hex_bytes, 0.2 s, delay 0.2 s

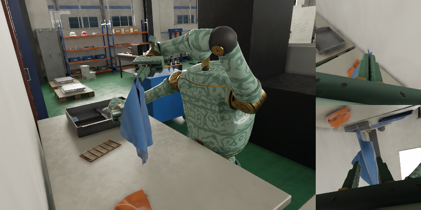R -150 375 868, 46 11 -88, 89 0 47, 36. L -73 141 717, -33 34 -88, -94 0 35, 3. Base. Camera 570, -2 32 95, 100 7 0

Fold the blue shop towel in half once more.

7A67D67EC7E47DD7FEAC27DC7F17CB6DD7FF86FF90800800800
